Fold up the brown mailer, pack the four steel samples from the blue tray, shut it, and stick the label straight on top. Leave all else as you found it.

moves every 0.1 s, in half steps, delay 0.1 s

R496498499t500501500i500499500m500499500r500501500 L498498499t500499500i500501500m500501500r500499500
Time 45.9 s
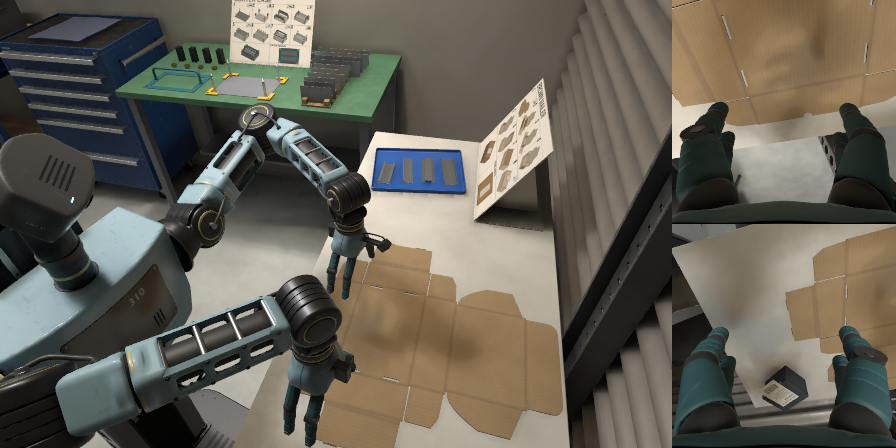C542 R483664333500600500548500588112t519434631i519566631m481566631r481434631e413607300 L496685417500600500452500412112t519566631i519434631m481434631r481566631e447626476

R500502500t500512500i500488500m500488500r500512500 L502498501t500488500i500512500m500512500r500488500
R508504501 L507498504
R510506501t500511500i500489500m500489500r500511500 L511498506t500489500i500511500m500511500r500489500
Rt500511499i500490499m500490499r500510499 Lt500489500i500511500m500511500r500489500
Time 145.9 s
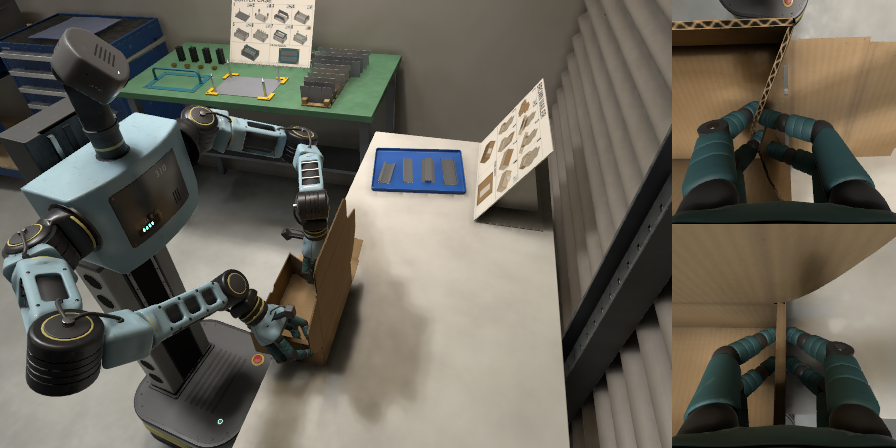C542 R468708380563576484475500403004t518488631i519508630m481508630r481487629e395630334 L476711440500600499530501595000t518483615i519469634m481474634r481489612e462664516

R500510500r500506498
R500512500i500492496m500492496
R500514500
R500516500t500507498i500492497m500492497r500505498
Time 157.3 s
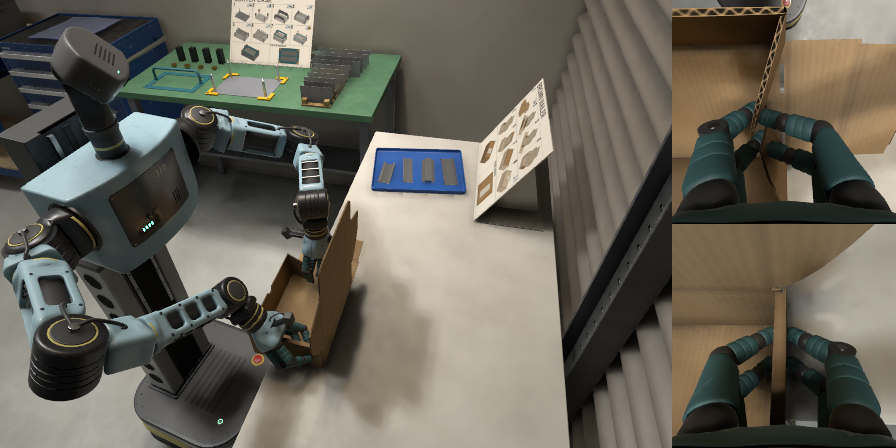C542 R468712379564575483474500403006t519487629i519509629m481508629r481483629e395632334 L476710441499600500530500595000t519483615i519469634m481475634r481489613e462663515

R497508501498500493500
R497508501497500491500
hold
R497508501497502491500
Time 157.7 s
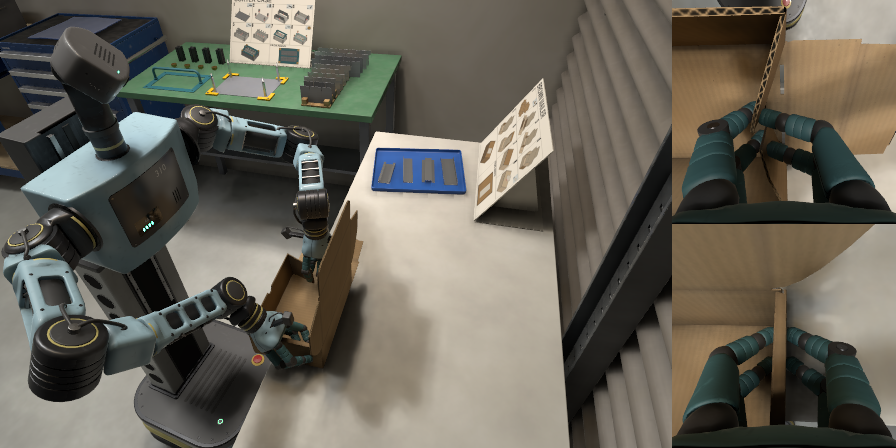C542 R468712379565574483475500403006t519487629i519509629m481508629r481483629e395632334 L476710441499600500531500595000t519483615i519469634m481475634r481489613e462663515

R497508501497502491500
R497508501497500489500
R497508501497500489500
R499508502497500489500
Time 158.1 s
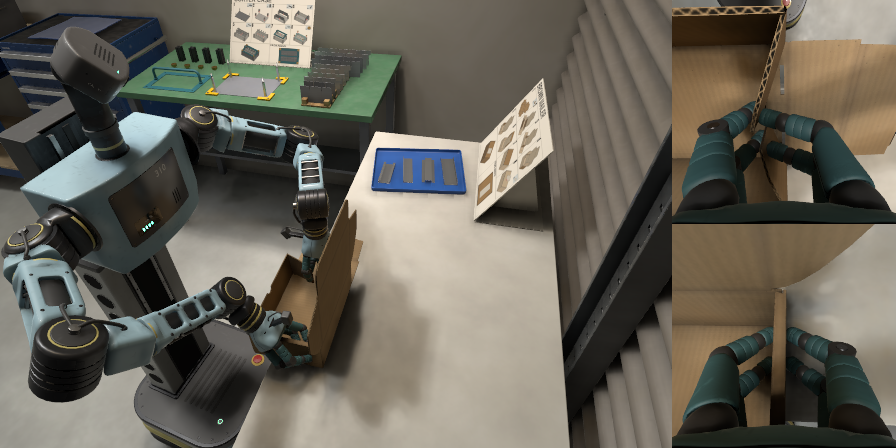C542 R468711379566573483474501403006t519487630i519509629m481508629r481483629e394633333 L475710441500600500531500595000t519483615i519469634m481474634r481489613e462663515

R499508502495500488500
R499508502495500488500t499503499i501496499m501495498 L502504501504500499500
R500510500495502488500
R500510500
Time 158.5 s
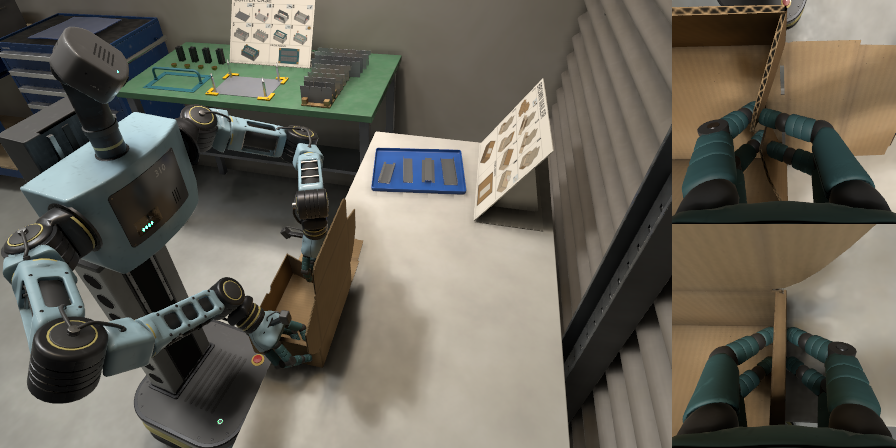C542 R468711379568572483475500403006t518487630i519509629m481508629r481483629e394633333 L475710441500600500531500595000t519483615i519469634m481474634r481489613e462663515

Rt500504499i500495498
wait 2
R499510502497500491500t500502499i500498499m500498499
R499510502498500493500t500500499i500501500m500499500
R499508502t500498500i500502500m500502500r500498500
R500508500497500495500t500496500i500504500m500504500r500495500
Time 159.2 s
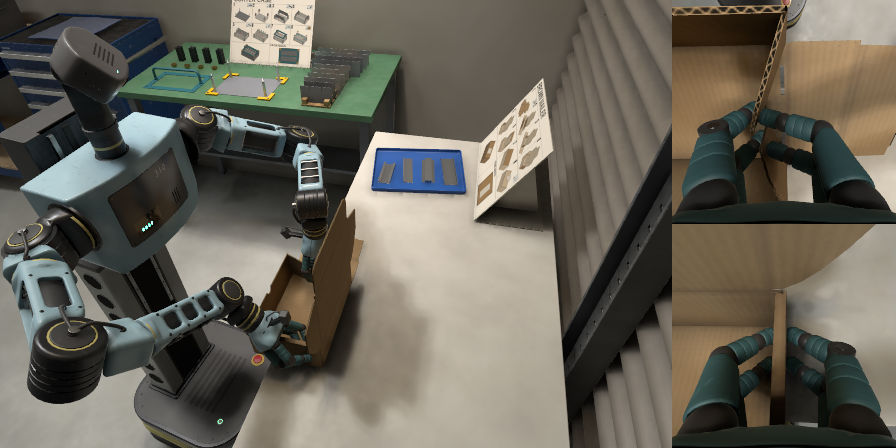C542 R468711379567572483474501403008t518486630i519510630m481509629r481483629e394633333 L475710441500600500531500595000t519483615i519469634m481474634r481489613e462663515

Rt500489500i500515500m500515500r500488501
R498506499497502495500t500486501i500517501m500519501r500485502
R498506499497502497500m500514502r500484502 L499502502
R497504501499502497500t500495501i500507501r500487501
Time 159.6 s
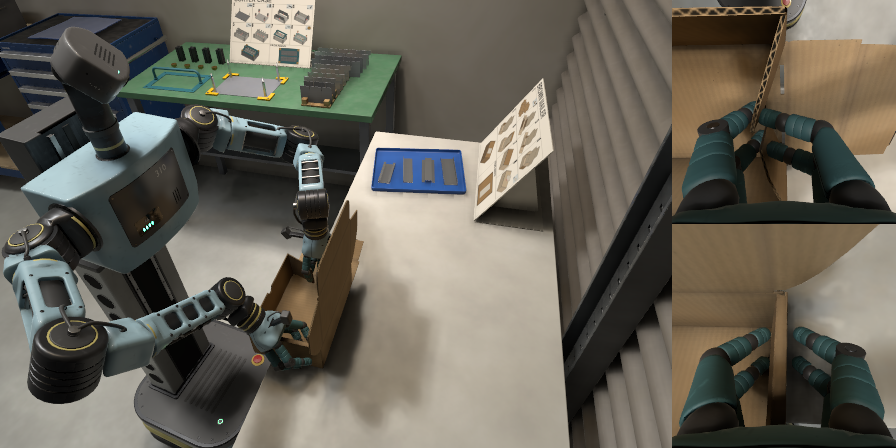C542 R468711379567572483475501403028t518476630i519521630m481520630r481473630e394633333 L476710441500600500531500595000t519483615i519469634m481474634r481489613e462663515

R497504501498500499500r500491501
Rt500501500m500501500
R496502501498500499500
R497502501500502500500r500501500
